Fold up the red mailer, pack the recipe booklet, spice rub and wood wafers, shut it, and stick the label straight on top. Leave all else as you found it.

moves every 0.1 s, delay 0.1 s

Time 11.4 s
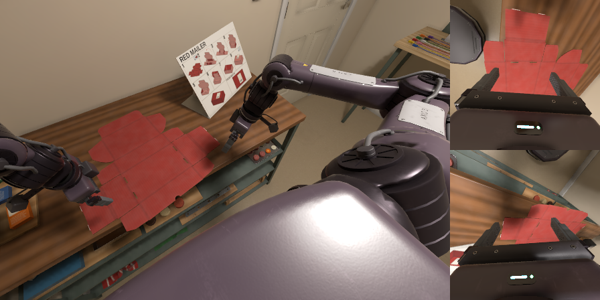C556 R504632348460591490467476409110e596559320 L409622298489597522433476570110e383537219 E466556

R462498492509479502500e470506521
R465496493509479501500e468501521
R468494495510479500500e468496520
R472494497511479498500e467492519
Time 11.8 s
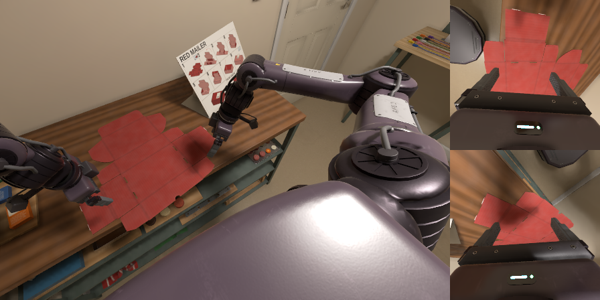C556 R487632345460591489499487401110e584561329 L409622298489597522433476570110e383537219 E466556

R476494499512480497500e468488517
R479493501512482497500e471487514
R482492502511483497500e472485512
R486492504511484496500e474483510
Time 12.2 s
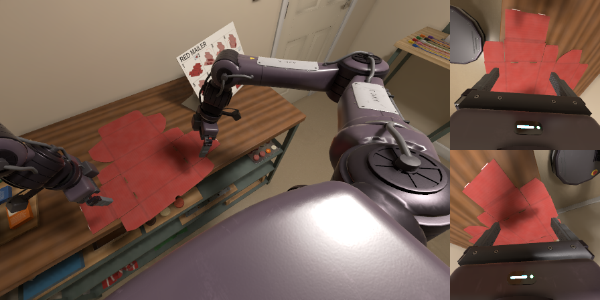C556 R476629345466594493530504405110e571556336 L409622298489597522433476570110e383537219 E466556

R489492506511486496500e476483508
R491492507511487495500e479482506
R493492508510489495500e480484506
R495492508509491496500e484486503
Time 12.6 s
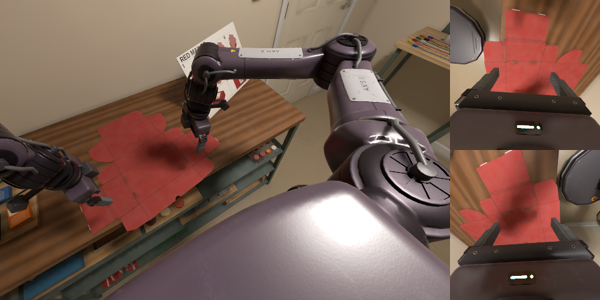C556 R470626348473596502551517416110e562548339 L409622298489597522433476570110e383537219 E466556

R497492507507492497500e488487502
R498493506506494497500e488488501
R499495504505496497500e490491501
R500496502503497498500e493497501
